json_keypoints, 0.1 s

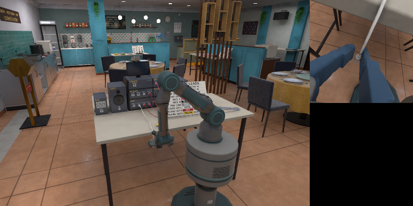R 180 368 713, 76 10 -64, 14 -99 0, 17. Base. Camera -1010 593 1511, 92 -18 -36, -19 -98 -1
{"arm": {"points": [88.3, 355.7, 789.8, 177.1, 386.4, 713.0, 182.2, 350.0, 713.1]}, "base": [0.0, 0.0, 0.000]}

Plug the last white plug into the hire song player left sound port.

{"arm": {"points": [88.3, 356.9, 790.6, 177.2, 387.8, 713.9, 182.3, 351.5, 714.0]}, "base": [0.0, -0.1, 0.000]}
